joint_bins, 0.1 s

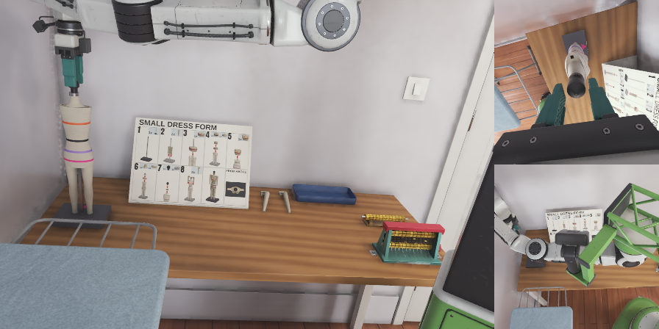R joints -38 83 74 45 -74 -96 140, 968 144 439, 0 0 -100, 57 -82 0, 38. Torso joints 568. Base. Camera -2 776 683, 48 -79 -38, -82 -56 10

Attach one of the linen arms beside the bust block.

122 129 127 144 129 127 118 125 128 128 128 128
